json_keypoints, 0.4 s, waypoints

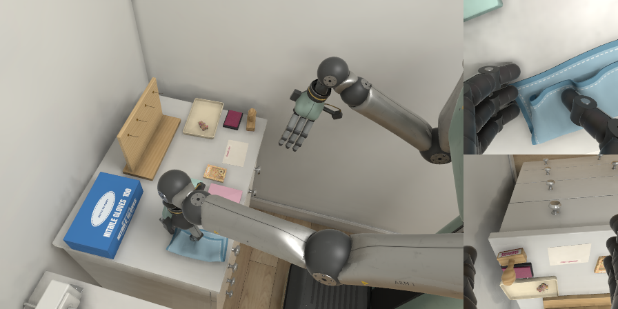R 419 -260 926, 25 0 -97, 0 100 0, 126, tips 0 -75 145, 23 74 147, 0 74 147, -23 74 147. L 647 112 819, -2 1 -100, -92 40 3, 42, tips 0 30 145, 23 -28 147, 0 -30 146, -23 -28 147. Camera 452 456 1714, 12 -57 -81, -97 -26 4
{"right": {"points": [388.3, -259.8, 1042.5, 418.7, -333.1, 926.6, 418.8, -187.0, 926.3], "thumb": [0.0, -75.3, 145.1], "index": [23.0, 73.6, 146.7], "middle": [0.0, 73.6, 146.7], "ring": [-23.0, 73.6, 146.7]}, "left": {"points": [649.5, 110.6, 938.8, 618.1, 124.2, 819.6, 675.3, 99.5, 818.0], "thumb": [0.0, 29.6, 144.9], "index": [23.0, -28.4, 146.8], "middle": [0.0, -30.3, 146.3], "ring": [-23.0, -28.5, 146.7]}}

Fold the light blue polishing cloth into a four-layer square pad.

{"right": {"points": [388.4, -259.9, 1042.4, 418.8, -333.3, 926.6, 418.9, -187.2, 926.1]}, "left": {"points": [647.6, 111.1, 937.7, 610.8, 127.1, 818.8, 678.3, 97.9, 816.7], "thumb": [0.0, 34.8, 144.9], "index": [23.0, -33.9, 146.7], "middle": [0.0, -37.0, 146.4], "ring": [-23.0, -33.1, 146.7]}}
